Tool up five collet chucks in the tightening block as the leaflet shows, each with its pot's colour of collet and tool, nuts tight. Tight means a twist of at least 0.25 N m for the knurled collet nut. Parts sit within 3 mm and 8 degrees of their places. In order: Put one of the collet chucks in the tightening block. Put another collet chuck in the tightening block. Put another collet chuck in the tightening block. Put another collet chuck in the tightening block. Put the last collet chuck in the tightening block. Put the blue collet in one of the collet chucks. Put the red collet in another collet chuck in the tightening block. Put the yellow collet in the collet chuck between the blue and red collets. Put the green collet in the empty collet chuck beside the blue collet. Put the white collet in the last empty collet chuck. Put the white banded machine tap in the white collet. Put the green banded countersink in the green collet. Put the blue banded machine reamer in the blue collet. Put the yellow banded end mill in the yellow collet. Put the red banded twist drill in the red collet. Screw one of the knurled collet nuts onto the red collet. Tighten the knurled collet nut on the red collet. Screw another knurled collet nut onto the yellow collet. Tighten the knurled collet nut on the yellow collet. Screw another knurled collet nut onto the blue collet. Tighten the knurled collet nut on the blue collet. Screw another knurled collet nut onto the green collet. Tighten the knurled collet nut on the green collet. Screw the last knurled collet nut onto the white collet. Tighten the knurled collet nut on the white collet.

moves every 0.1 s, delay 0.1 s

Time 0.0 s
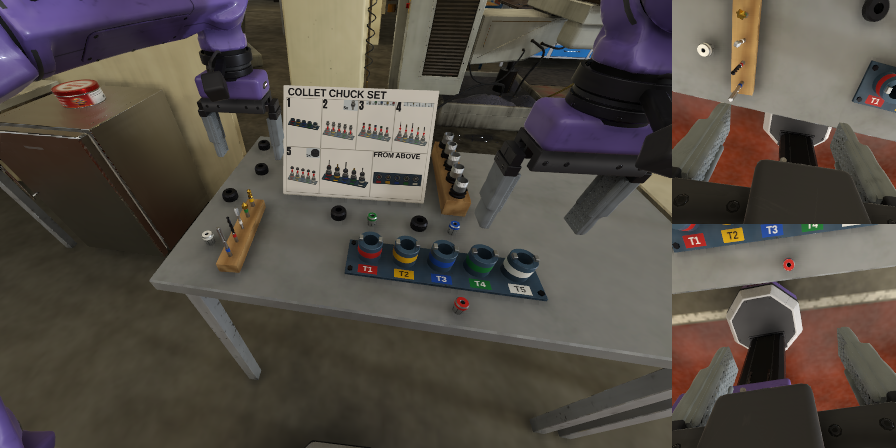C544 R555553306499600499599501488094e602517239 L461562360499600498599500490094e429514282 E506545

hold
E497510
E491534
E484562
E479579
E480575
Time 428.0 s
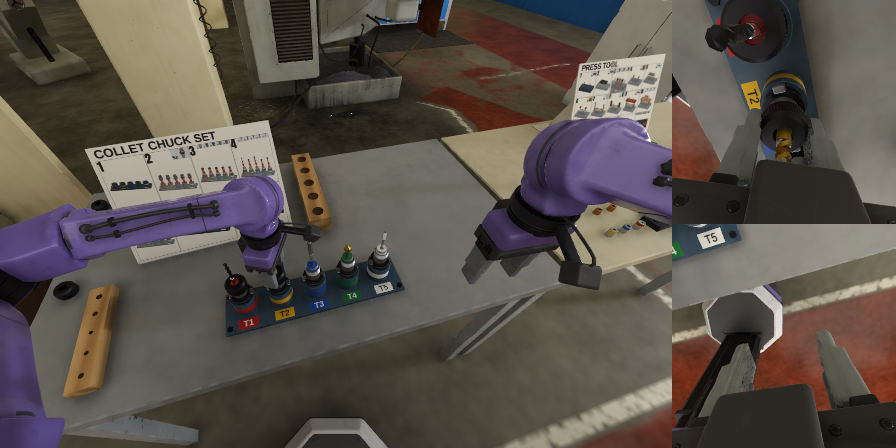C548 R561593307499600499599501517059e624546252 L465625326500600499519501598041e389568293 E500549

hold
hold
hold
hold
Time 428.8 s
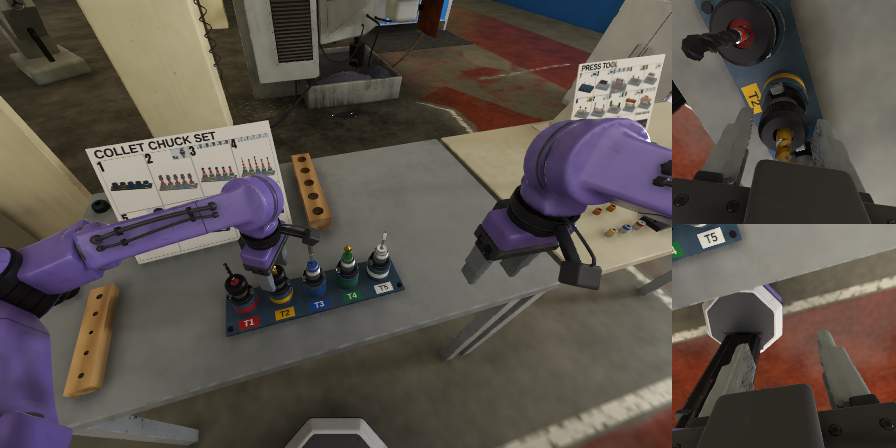C548 R561593307499600499599501517059e624546252 L465625326500600499526501597065e389578294 E500549

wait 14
L500500500500493500500
L500500500500481500500
L500500500500469500500
L500500499500461500500
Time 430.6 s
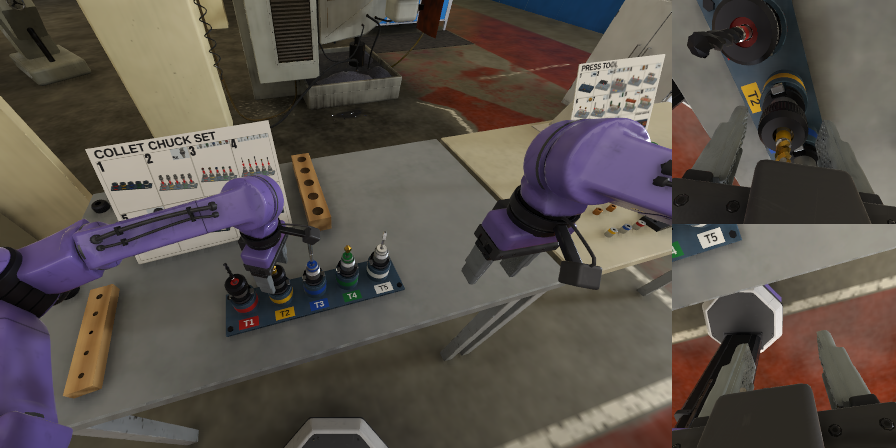C548 R561593307499600499599501517059e624546252 L465625326500600499520501598065e389577294 E500549

L500500499500458500500
L499500499500457500500
L499499500500457500500
L500499500500457500500
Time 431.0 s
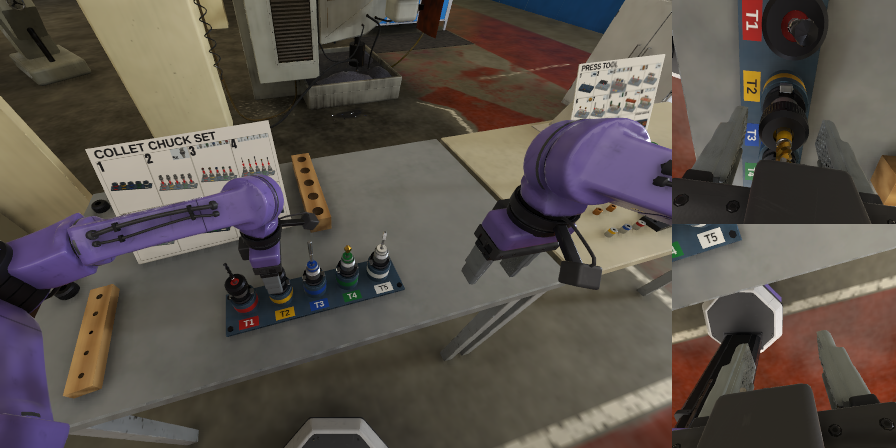C548 R561593307499600499599501517059e624546252 L465625326500600499483501599065e389573294 E500549

L500500500500457500500
L501500500500457500500
L501500500500456500500
L500499500500457500500
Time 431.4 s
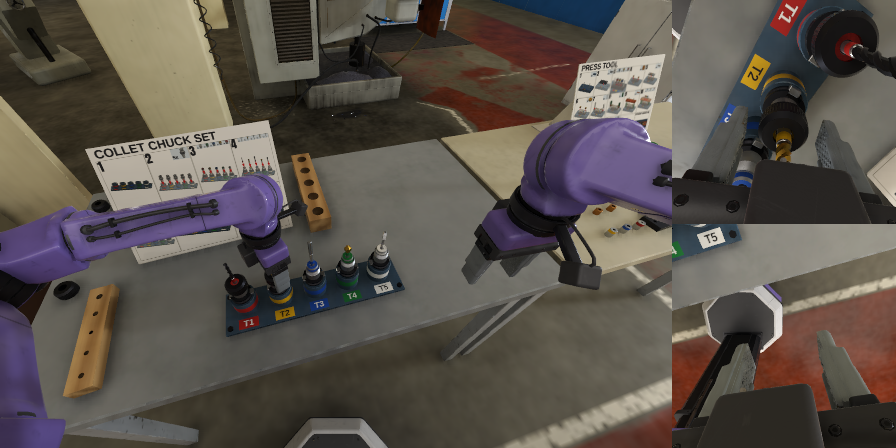C548 R561593307499600499599501517059e624546252 L465625326501600500441501581065e389569293 E500549

L500500500500457500500
L500500500500457500500
L500500500500457501500
L500500500500457501500
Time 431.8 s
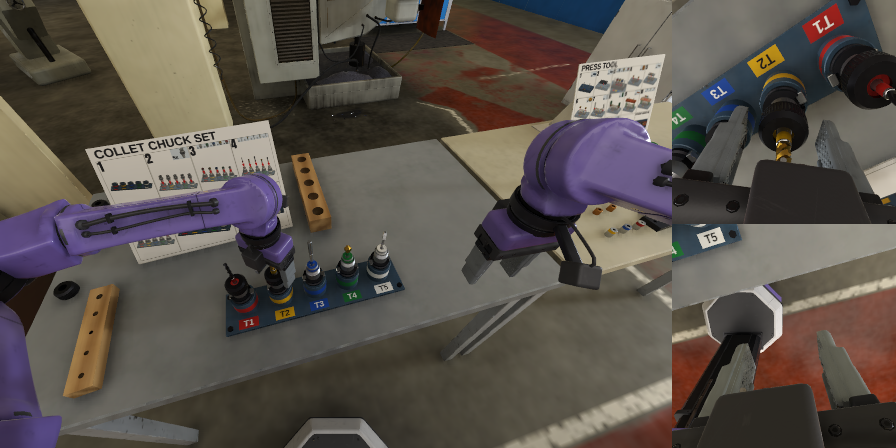C548 R561593307499600499599501517059e624546252 L466625325501600500408501540065e389564293 E500549

L500499500500457500500
L500499500500457500500
L500499499500457500500
L500500499500457500500
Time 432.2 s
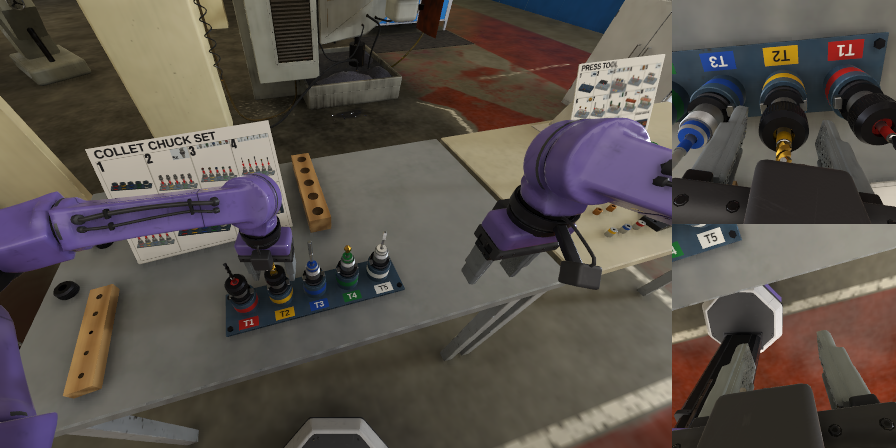C548 R561593307499600499599501517059e624546252 L466625325500600500400500501065e390560293 E500549

L500500499500457500500
L500500500500457500500
L500500500500456500500
L500500500500457500500
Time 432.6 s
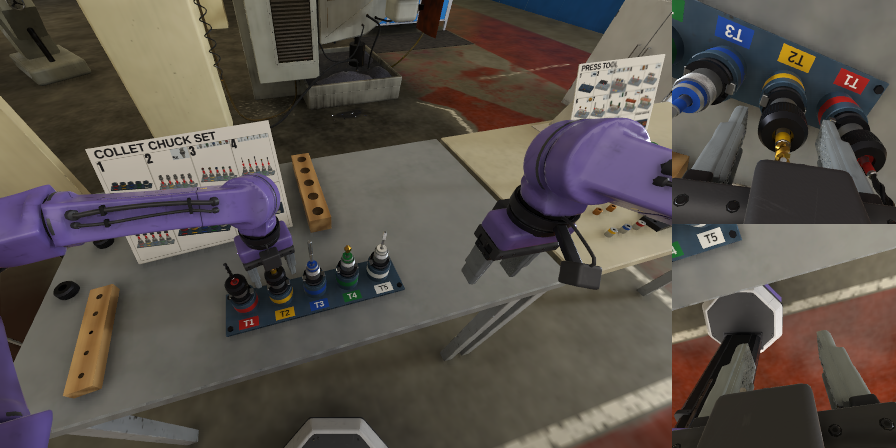C548 R561593307499600499599501517059e624546252 L466625325500600500413500451065e391555292 E500549

L500500500500457500500
L500499500500457500500
L500500500500457501500
L500500500500464501500
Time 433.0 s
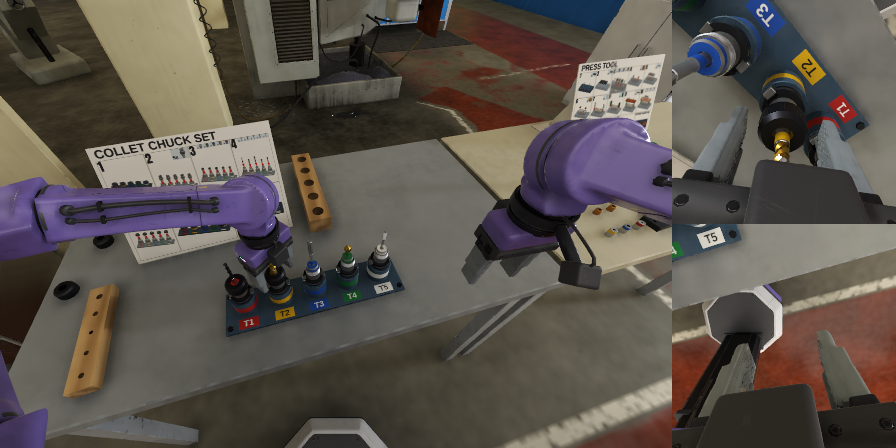C548 R561593307499600499599501517059e624546252 L466625325500600500440500420065e392551291 E500549

L500500501500476500500
hold
hold
hold
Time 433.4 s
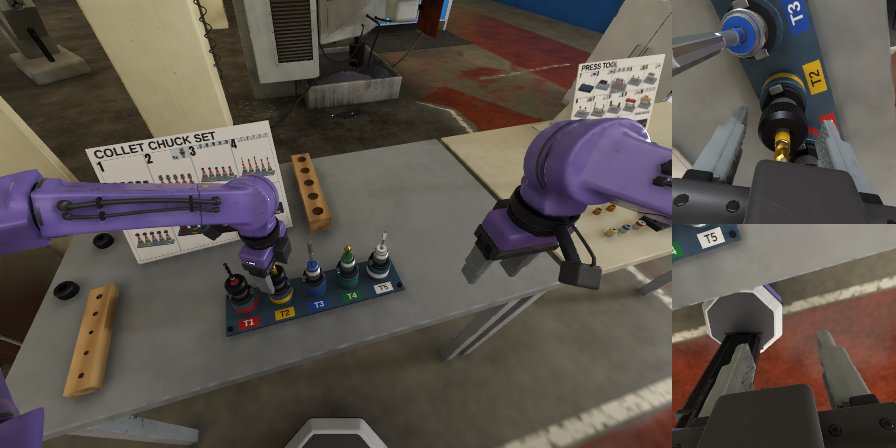C548 R561593307499600499599501517059e624546252 L467625326500600500473500404065e393547291 E500549

hold
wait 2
L501500499499500500496
hold
L500500499500500500496
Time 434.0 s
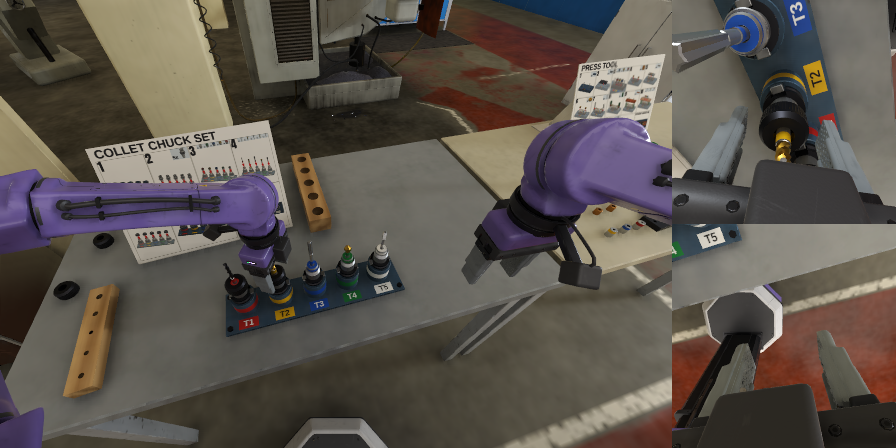C548 R561593307499600499599501517059e624546252 L467625326500600500474500403065e393547291 E500549

hold
L499500500501500500496
hold
L500500500500500500496
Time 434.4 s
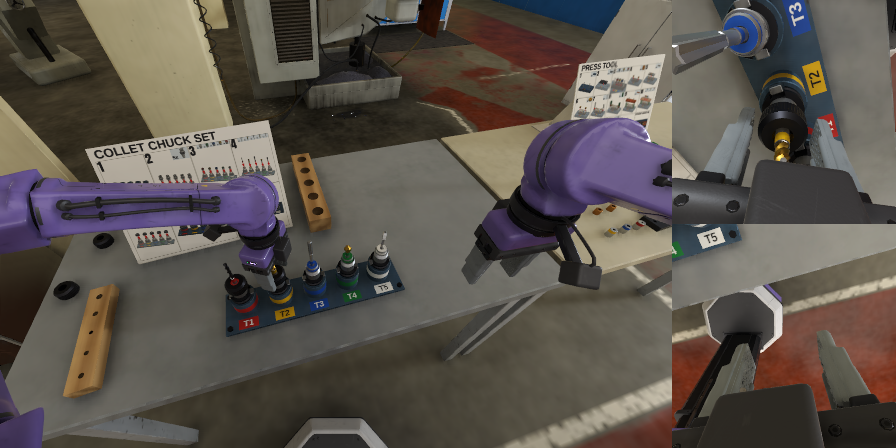C548 R561593307499600499599501517059e624546252 L467625326500600500474500403053e393547291 E500549

hold
L500500500500500500496
hold
L500500500500500500496
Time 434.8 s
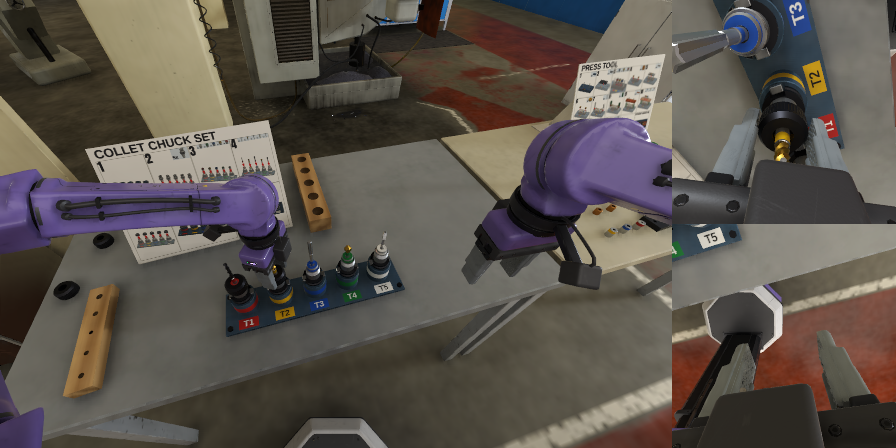C548 R561593307499600499599501517059e624546252 L467625326500600500474500403045e393547291 E500549

hold
L500499500500500500496
hold
L500499500500500500496
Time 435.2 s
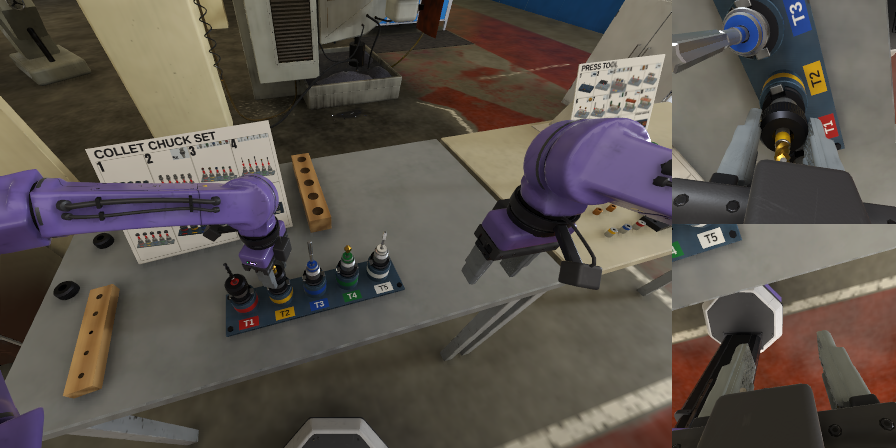C548 R561593307499600499599501517059e624546252 L467625326500600500474500403041e393547291 E500549

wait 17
L500499500500509500500
L500500500500525500500
L500500500500540500500
L500500500500550500500
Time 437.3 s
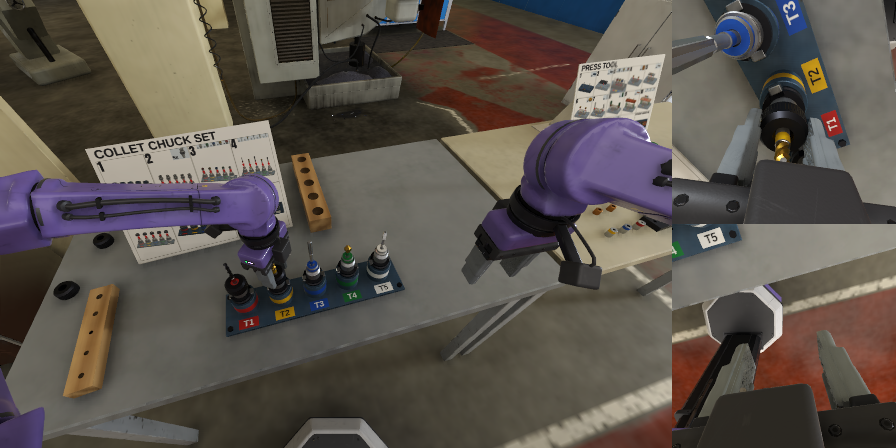C548 R561593307499600499599501517059e624546252 L467625326500600500467500406041e393548291 E500549

L499500499500554500500
L499500499500555500500
L499500499500556500500
L499500500500556500500
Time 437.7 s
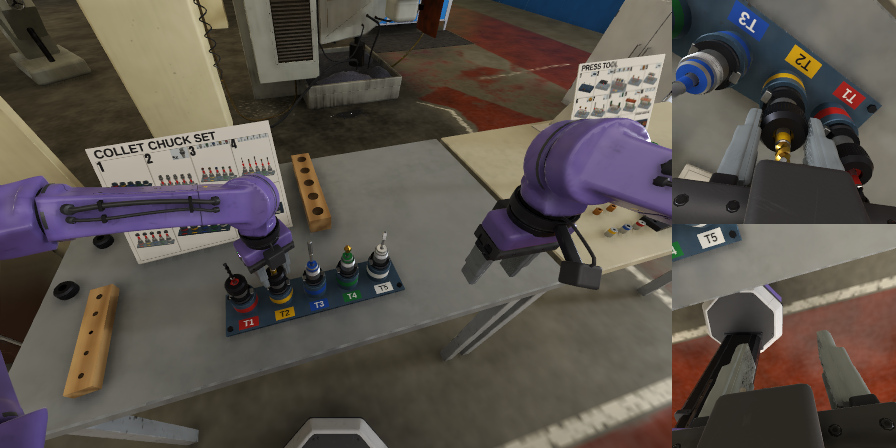C548 R561593307499600499599501517059e624546252 L466625325500600500418500442041e392551291 E500549

L499500500500556500500
L499500500500556500500
L500500500500556500500
L500500500500556500500
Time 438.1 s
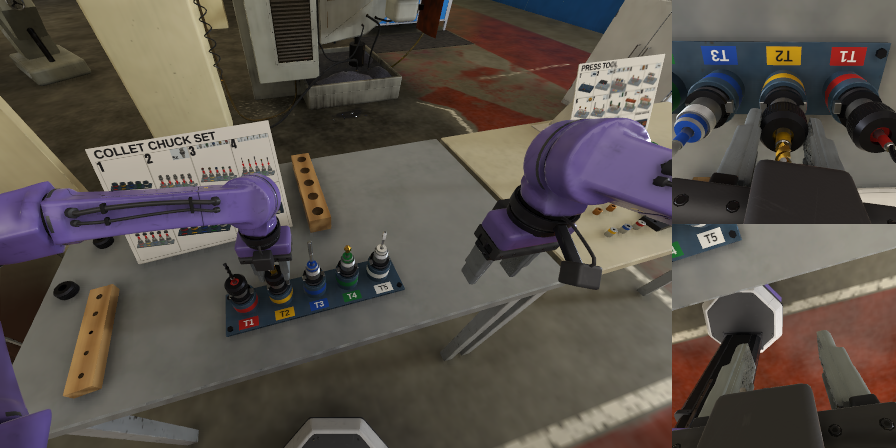C548 R561593307499600499599501517059e624546252 L466625325500600500400500499041e391554292 E500549

L500500500500556500500
L500500500500555500500
L500500500500555500500
L500500500500556500500
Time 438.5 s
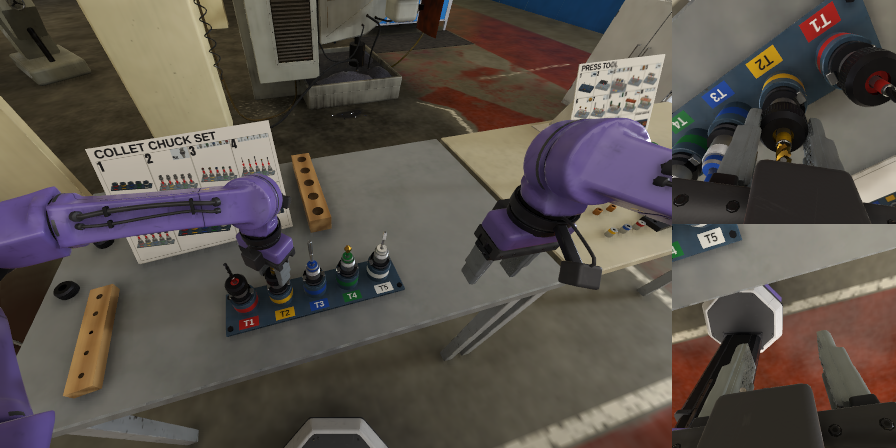C548 R561593307499600499599501517059e624546252 L465625325500600500417500555041e391557293 E500549

L500500500500556500500
L500500500500556500500
L500500500500550500500
L500500500500540500500
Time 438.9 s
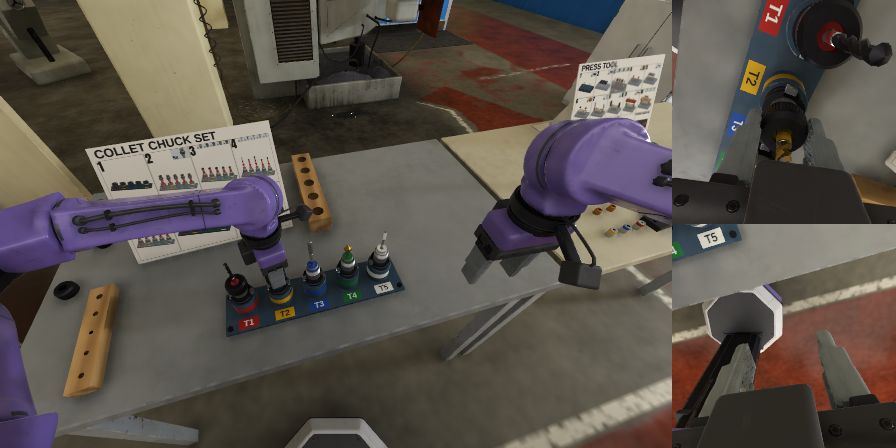C548 R561593307499600499599501517059e624546252 L465625326500600500462500593041e390560293 E500549

L500500500500531500500
L500500500500524500500
L500500499500522500500
L500500499499521500500
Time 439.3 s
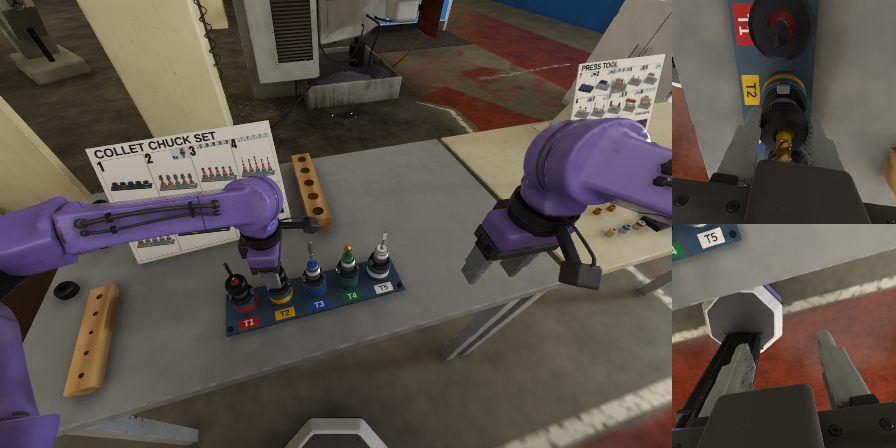C548 R561593307499600499599501517059e624546252 L465626326500600500496500600041e390563293 E500549

L500500499499521500500
L500499499499521500500
L500499500500517500500
L500500500500511499500
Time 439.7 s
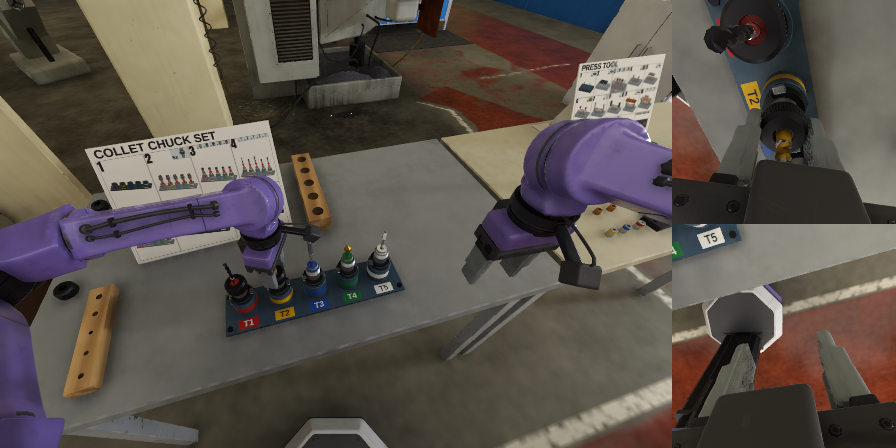C548 R561593307499600499599501517059e624546252 L465625326500600499519501598041e389568293 E500549

hold
L500500500500502500500
hold
hold
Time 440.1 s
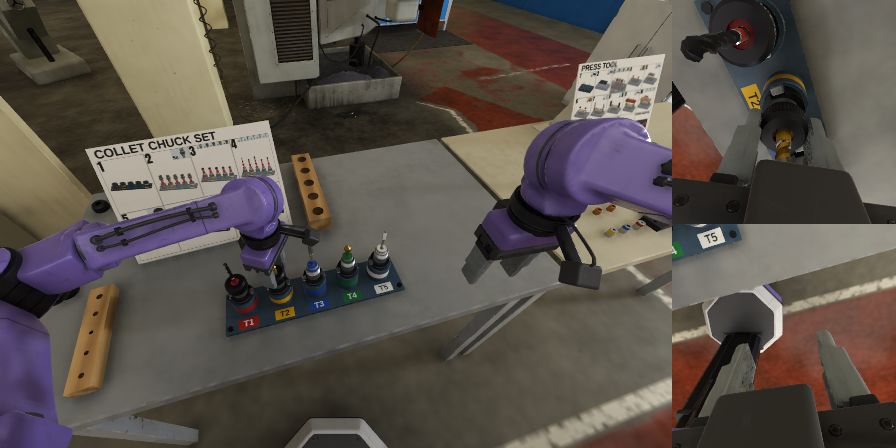C548 R561592307499600499599501517059e624546252 L465626326500600499525501597041e389578294 E500549

hold
L500500500500500500524
hold
hold
hold
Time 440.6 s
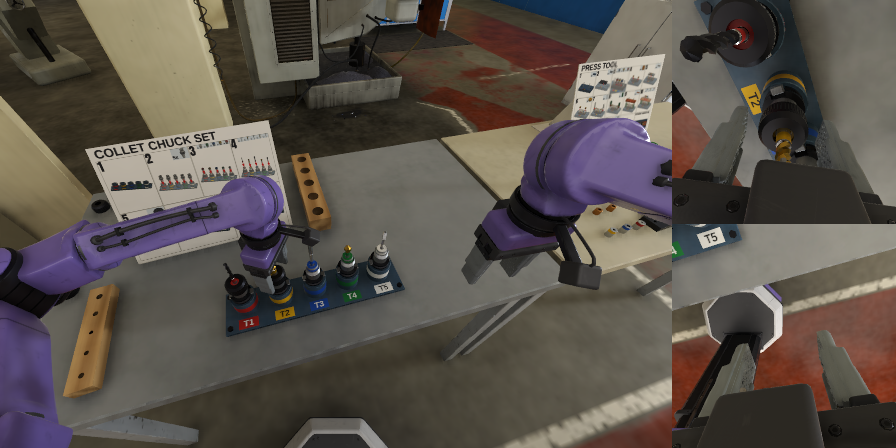C548 R561593307499600499599501517059e624546252 L465626326500600499526501597064e389578294 E500549

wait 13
L500500500500494500500
L500500500500482500500
L500500500500470500500
L500500499500462500500
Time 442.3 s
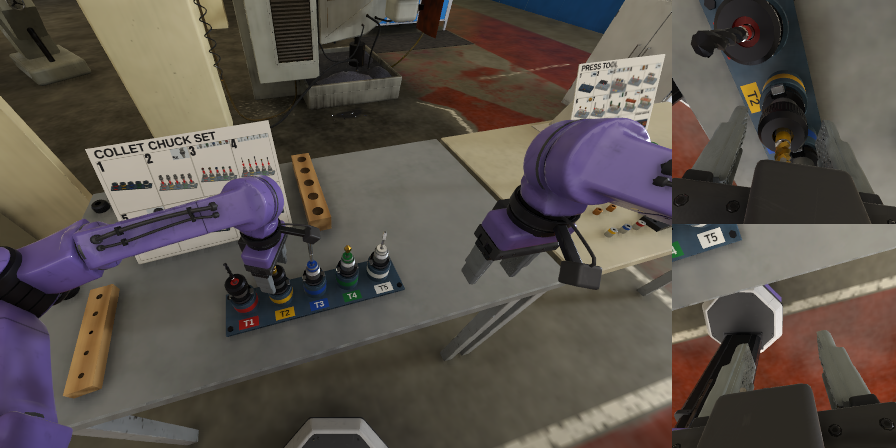C548 R561593307499600499599501517059e624546252 L465626326500600499517501599065e389577294 E500549

L500500499500458500500
L500500499500457500500
L500499500500457500500
L500499500500457500500
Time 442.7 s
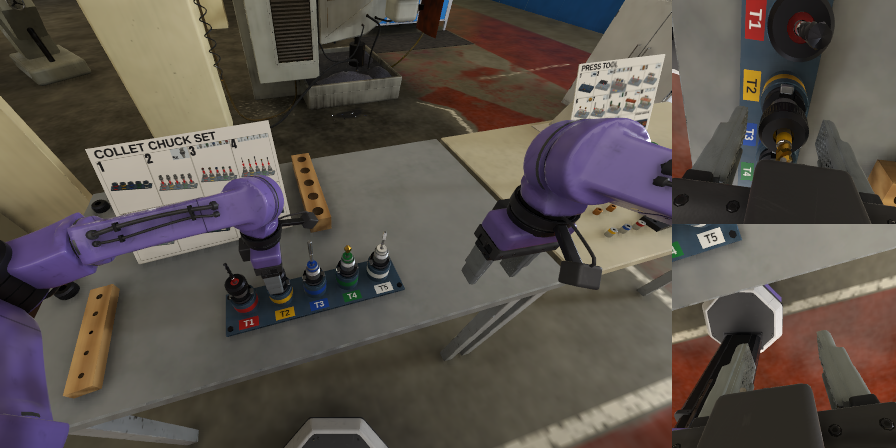C548 R561593307499600499599501517059e624546252 L465626326500600499473501596065e389573294 E500549

L500500500500457500500
L500500500500457500500
L500500500500457500500
L500499500500457500500
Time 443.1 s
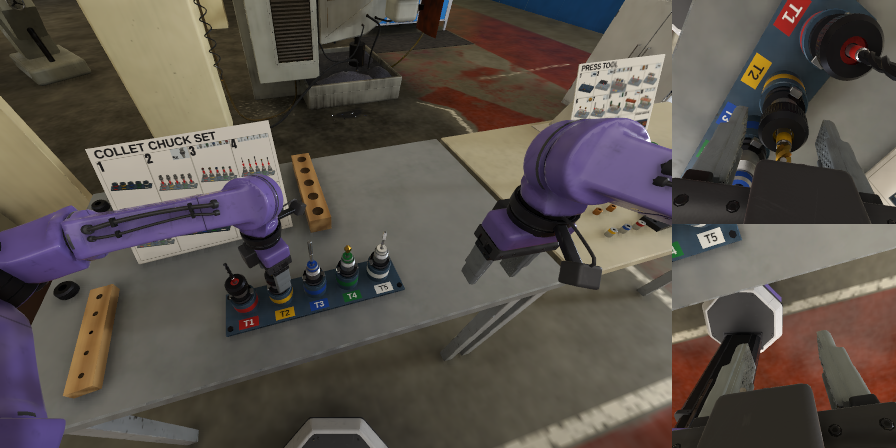C548 R561593307499600499599501517059e624546252 L465626326501600500433501574065e389569294 E500549

L500500499500457500500
L500500499500456500500
L500500500500456501500
L500500500500457501500
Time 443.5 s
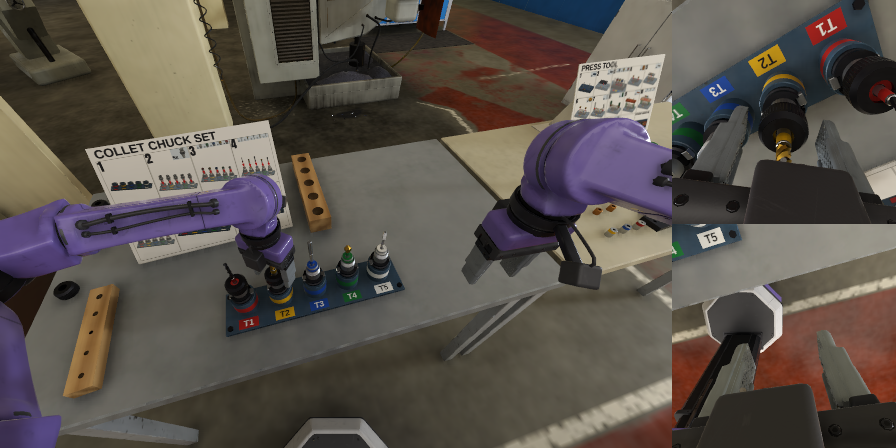C548 R561593307499600499599501517059e624546252 L465626325501600500409501541065e389564293 E500549

L500499500500457500500
L500499500500457500500
L500499500500457500500
L500500500500457500500
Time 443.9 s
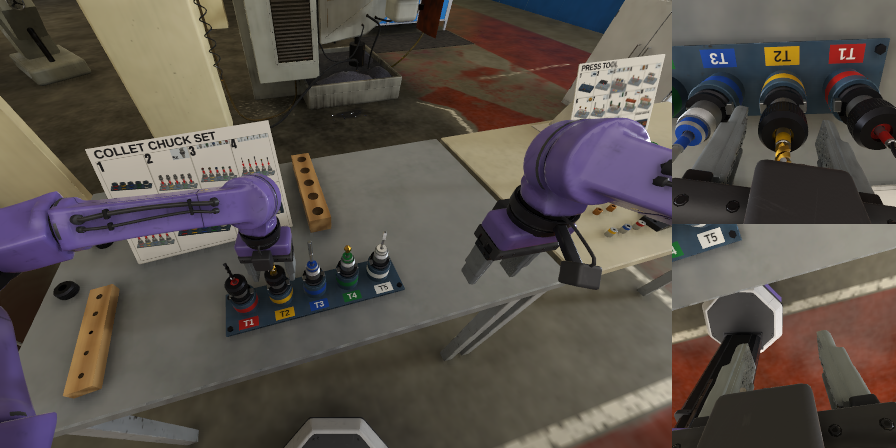C548 R561593307499600499599501517059e624546252 L466625325500600500401500490065e390560293 E500549

L500500500500457500500
L501500500500457500500
L501500500500457500500
L500500500500457500500
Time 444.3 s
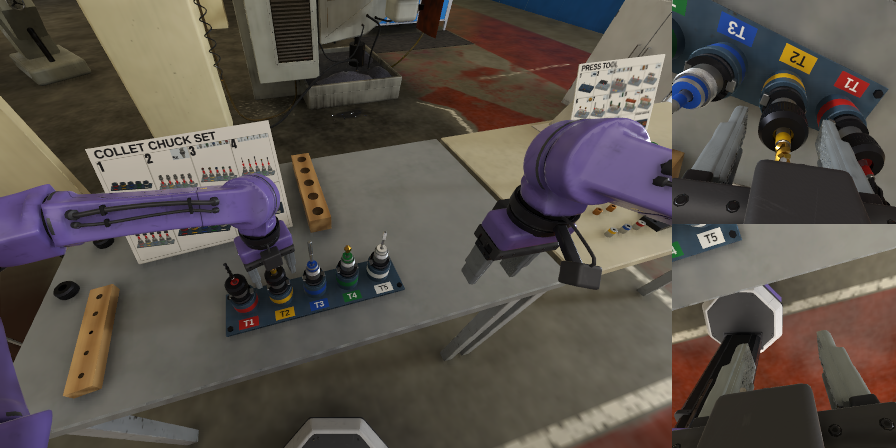C548 R561593307499600499599501517059e624546252 L466626325500600500416500446065e391556292 E500549

L500500500500457500500
L500500500500457500500
L500500499500457501500
L500500500500463501500
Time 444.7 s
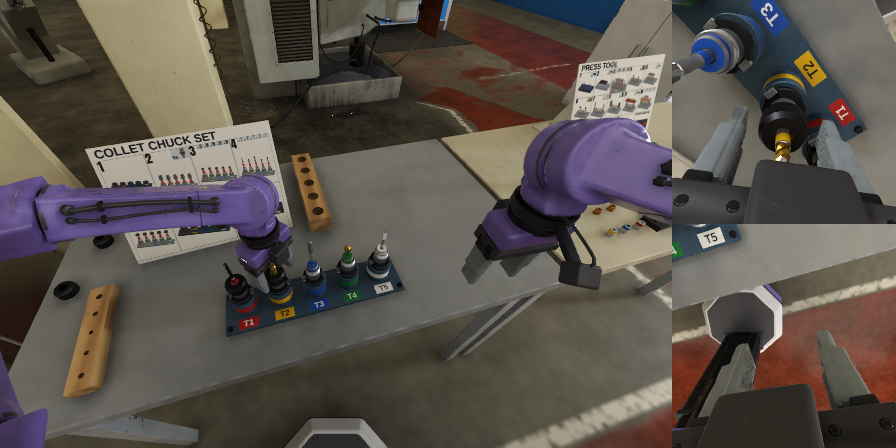C548 R561593307499600499599501517059e624546252 L467626325500600500449500414065e392551291 E500549

L500499500500475500500
L500499501500487500500
hold
hold
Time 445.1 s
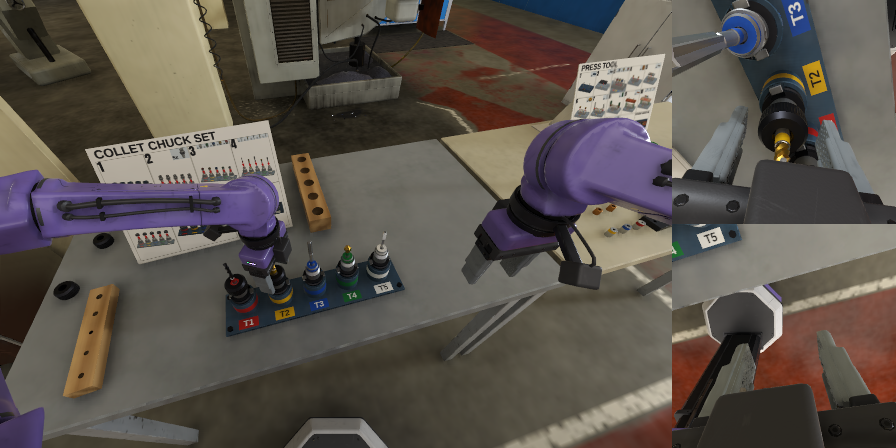C548 R561593307499600499599501517059e624546252 L467626326500600500473500404065e393547291 E500549

hold
hold
L500500499
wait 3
L500500500500500500496
L501500499
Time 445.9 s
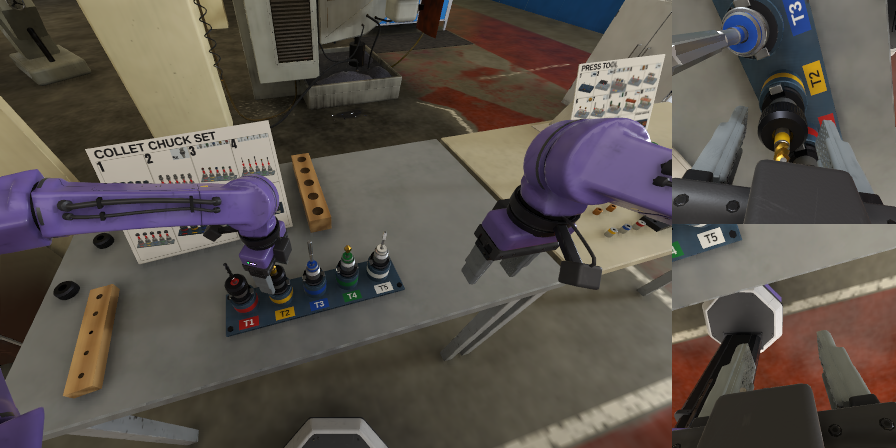C548 R561593307499600499599501517059e624546252 L467626326500600500474500403065e393547291 E500549

L501500500500500500496
L500500500
L499500501500500500496
L499500500
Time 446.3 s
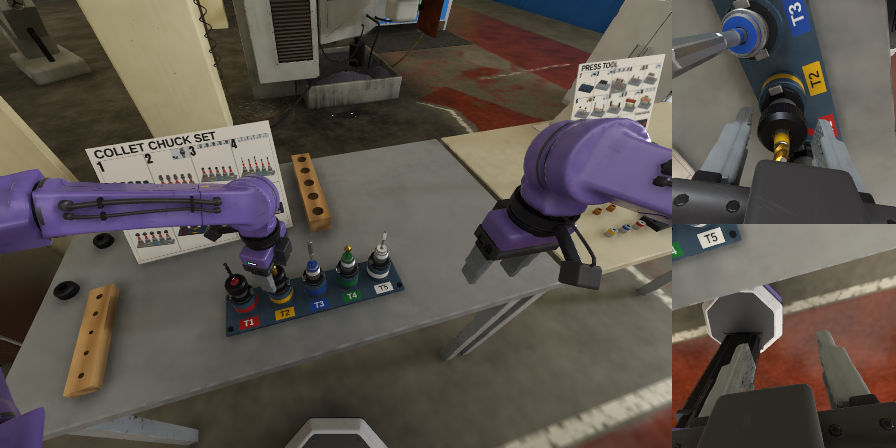C548 R561593307499600499599501517059e624546252 L467626326500600500474500403056e393547291 E500549

L499500500500500500496
hold
L500500500500500500496
hold
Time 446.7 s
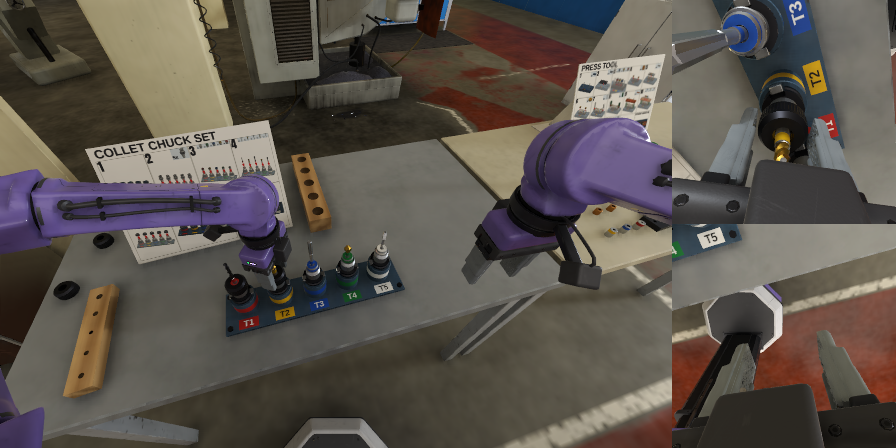C548 R561593307499600499599501517059e624546252 L467626326500600500474500403048e393547291 E500549

L500499500500500500496
hold
L500500500500500500496
hold
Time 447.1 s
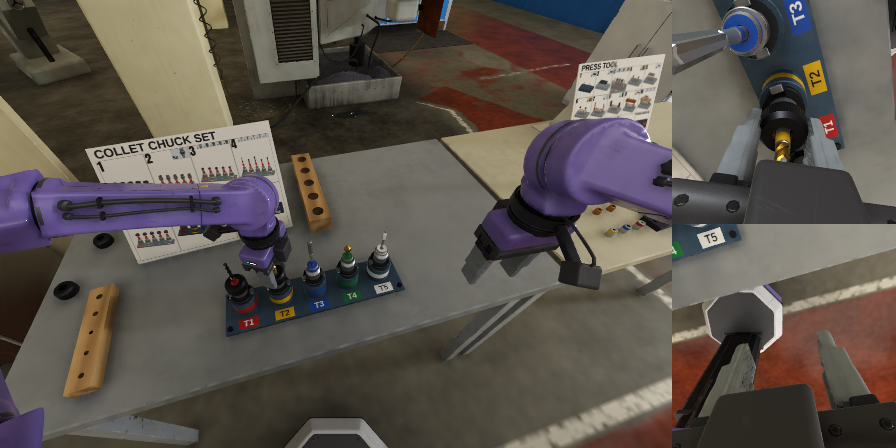C548 R561593307499600499599501517059e624546252 L467626326500600500474500403041e393547291 E500549

hold
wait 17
L500500500500507500500
L500500500500523500500
L500500500500539500500
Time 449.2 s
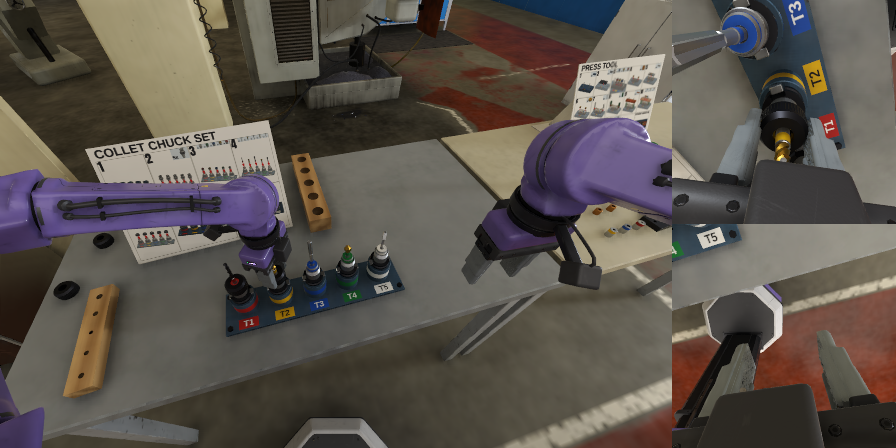C548 R561593307499600499599501517059e624546252 L467626326500600500472500404041e393547291 E500549

L500500500500550500500
L500500500500554500500
L500500499500555500500
L500500499500555500500
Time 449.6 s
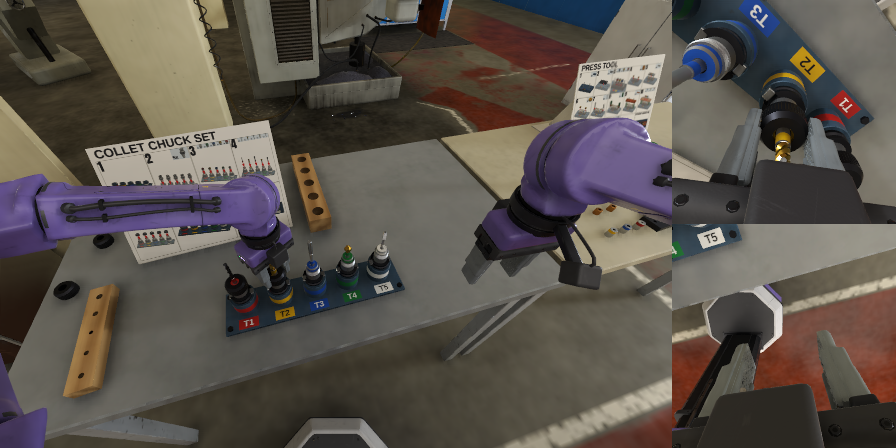C548 R561592307499600499599501517059e624546252 L466626325500600500428500430041e392550291 E500549

L500500499500556500500
L500500499499556500500
L500500499499556500500
L500500499499556500500
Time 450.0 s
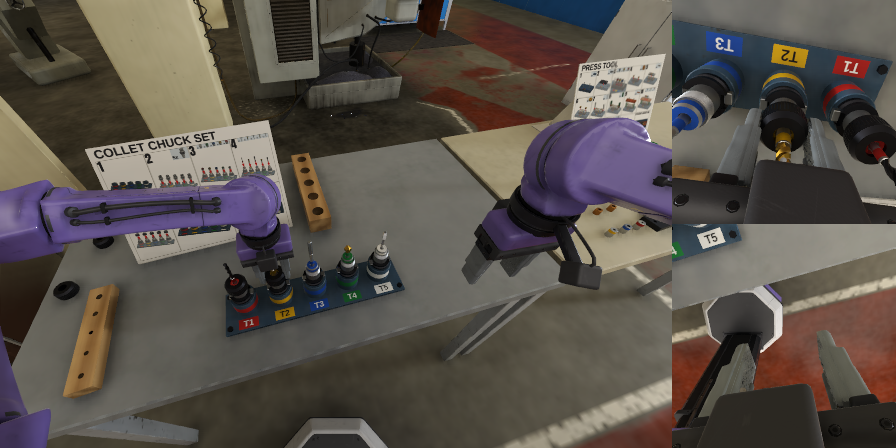C548 R561593307499600499599501517059e624546252 L466626325500600500402500482041e392553292 E500549

L500500500500556500500
L500500500500556500500
L500500500500555499500
L500500500500555500500
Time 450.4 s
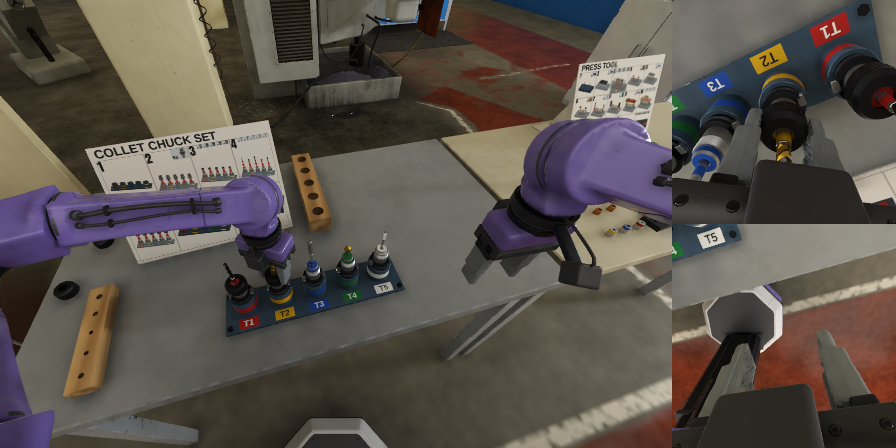C548 R561593307499600499599501517059e624546252 L466626325500600500406500534041e391556293 E500549

L500500500499556500500
L500500500499556500500
L500500500499556500500
L500500500500551499500
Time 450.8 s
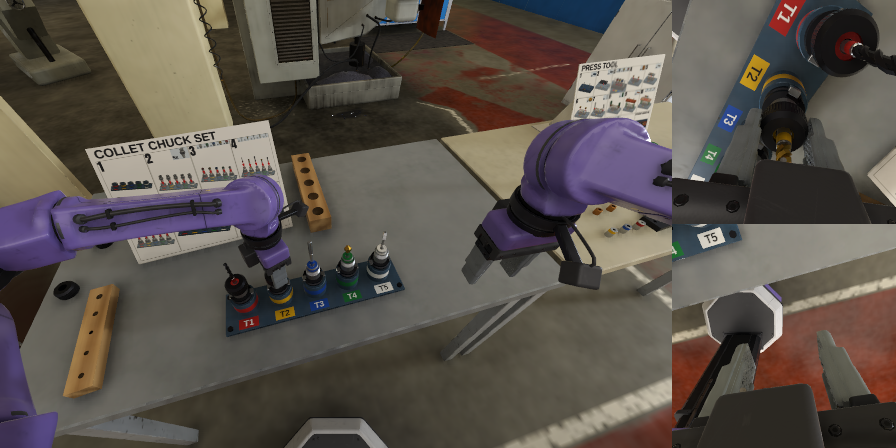C548 R561593307499600499599501517059e624546252 L465626326500600500441500581041e391560293 E500549

L500500500500541499500
L500500500500532499500
L500500499499525500500
L500500499499522500500
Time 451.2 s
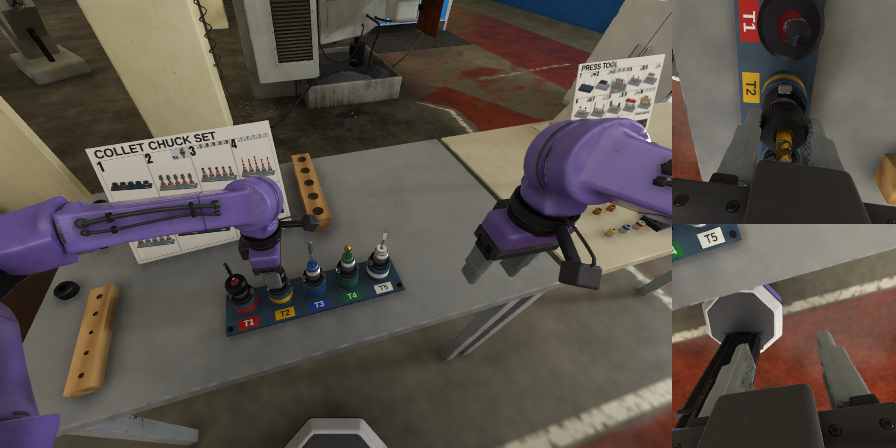C548 R561593307499600499599501517059e624546252 L465626326500600500489500599041e390562293 E500549

L500500499499521500500
L500500499499521500500
L500499499500521500500
L500499499500518500500
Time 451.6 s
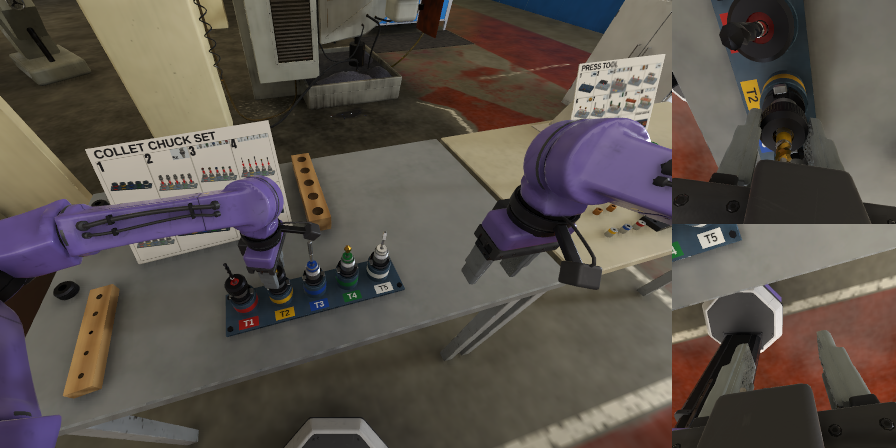C548 R561593307499600499599501517059e624546252 L465626326500600500510500600041e390564293 E500549

hold
L500500500
hold
hold
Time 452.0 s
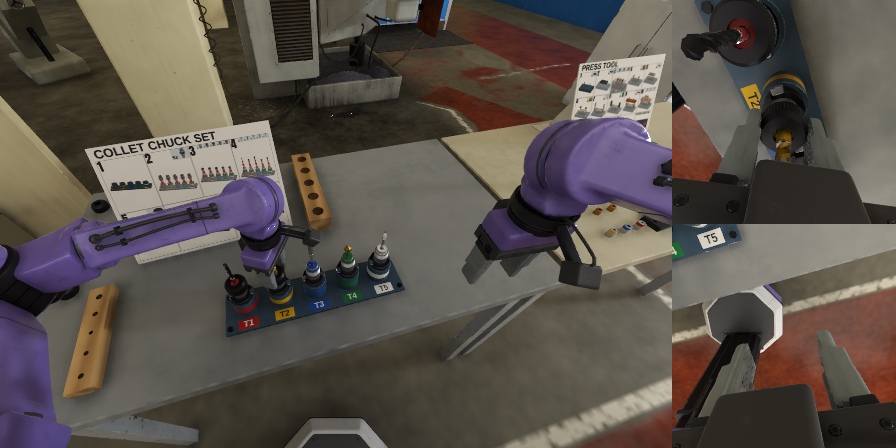C548 R561592307499600499599501517059e624546252 L465626326500600499525501597041e389576294 E500549

hold
hold
L500500500500500500524e499510499
hold
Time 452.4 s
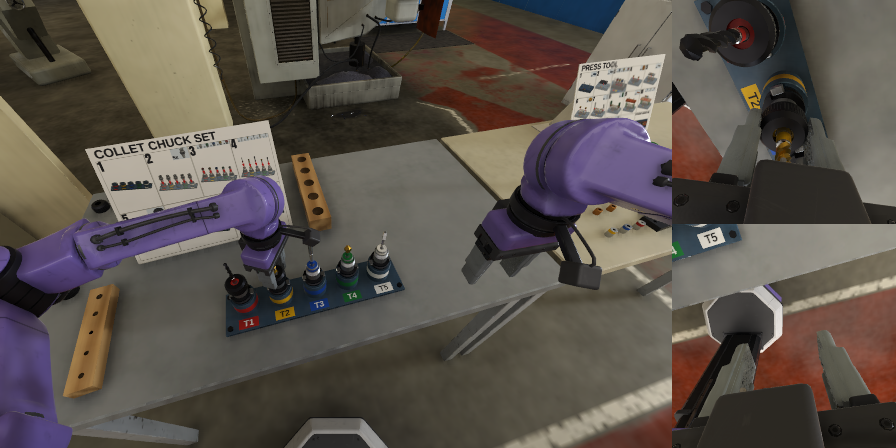C548 R561593307499600499599501517059e624546252 L465626326500600499525501597043e389577294 E500549

hold
hold
hold
hold
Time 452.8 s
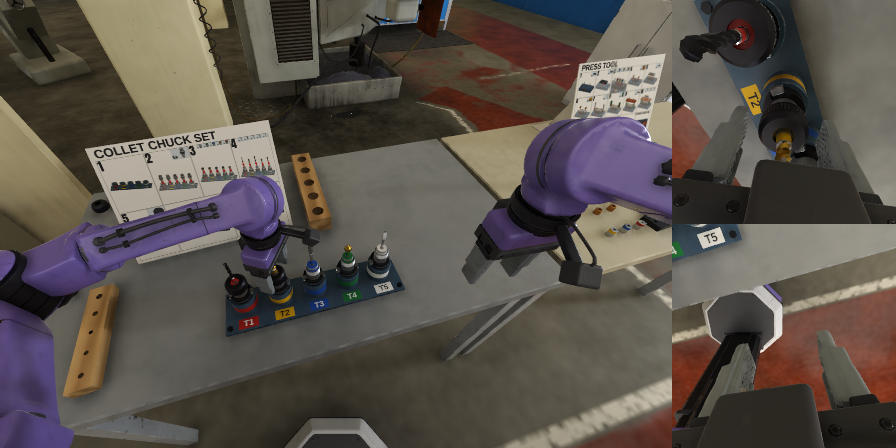C548 R561592307499600499599501517059e624546252 L465626326500600499525501597065e390579294 E500549

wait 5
L500499500500490500500
L500499500500479500500
L500500500500463500500
L501500500501451500500e499489500
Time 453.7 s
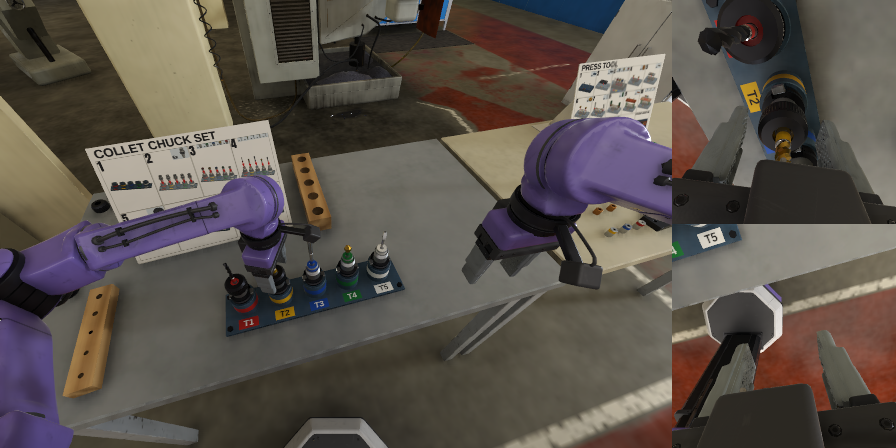C548 R561592307499600499599501517059e624546252 L465625326500600499514501599065e390578294 E500549

L501500500501442500500e499487500
L500500500501439500500e499487500
L500500500501438500500e499485499
L499500500501437500500e499485499
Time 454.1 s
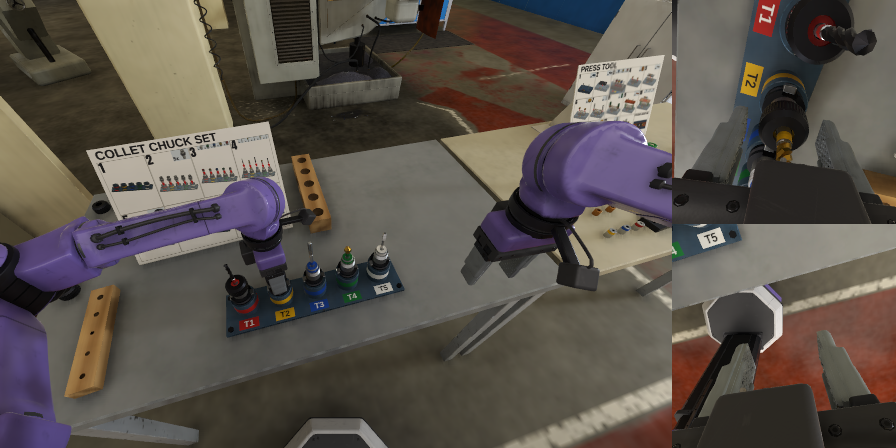C548 R561593307499600499599501517059e624547252 L465626326500600500456500590065e390575294 E500549

L500499500501437500500e499484499
L500500500501437500500e499485499
L500499500501438500500e500485499
L500500500501438500500e500485499
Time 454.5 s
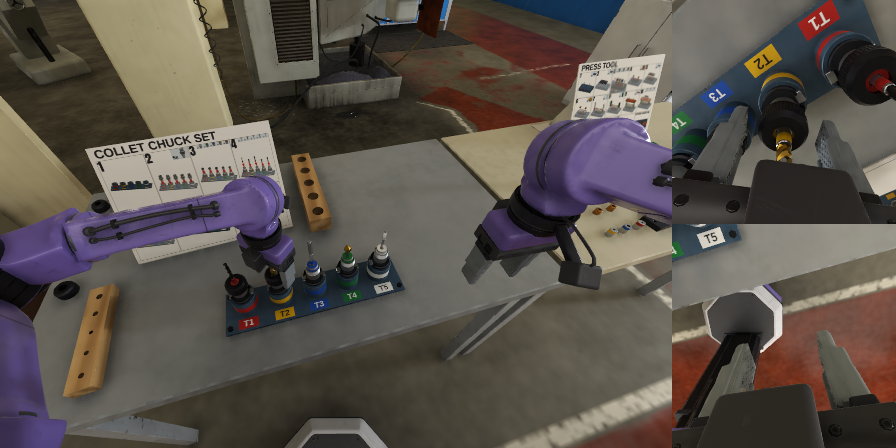C548 R561593307499600499599501517059e624546252 L465626326500600501413499550065e389570294 E500549

L499500500501438500500e501485499
L500500500501437500500e501484499
L500500500501437500500e501484499
L500500499501437500500e502484499
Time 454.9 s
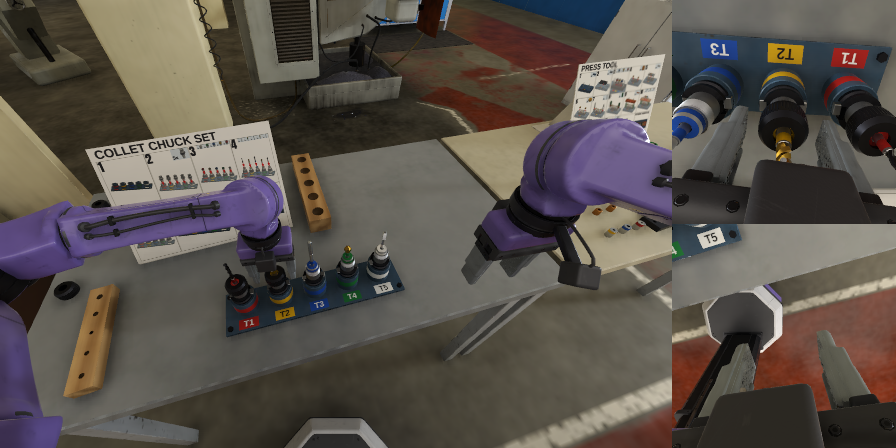C548 R561593307499600499599501517059e624547252 L466626325499600502403499477065e389566293 E500549

L500500499501438500500e503484499
L500500499501438500500e503484498
L500499500501438500500e503484498
L500499500501437500500e504484498
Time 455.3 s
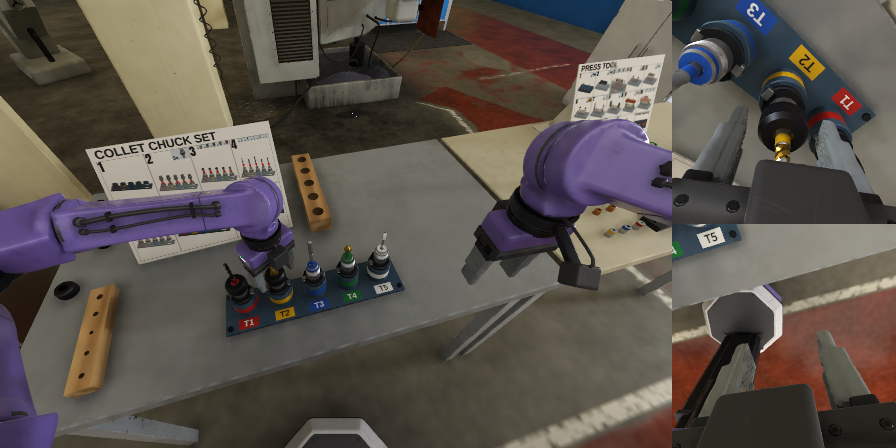C548 R561593307499600499599501517059e624546252 L466626325498600502438500422065e390560293 E500549

L500499500501437500500e504483499
L500500500501437500500e504483499
L500500500501437500500e505483498
L500501500501438500500e505483498
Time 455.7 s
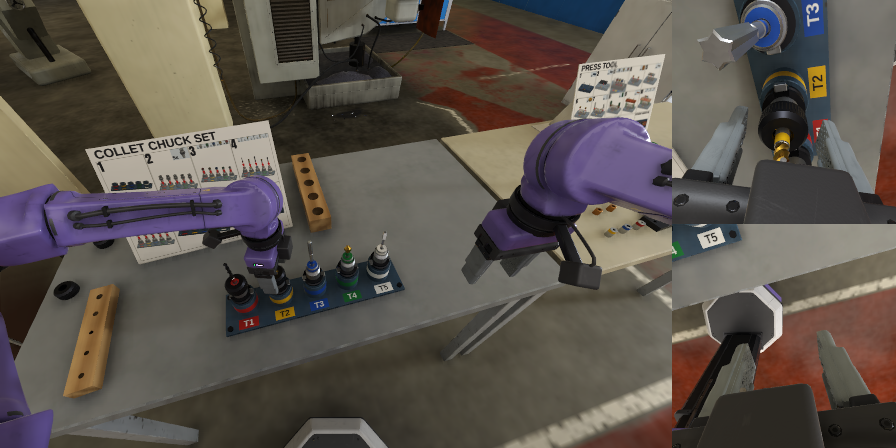C548 R561593307499600499599501517059e624547252 L467626326497600501501501400065e391556292 E500549

L500500500501438500500e506483497
L500499500501439500500e506482497
L500499500501446500500e505484497
L500499500500455500500
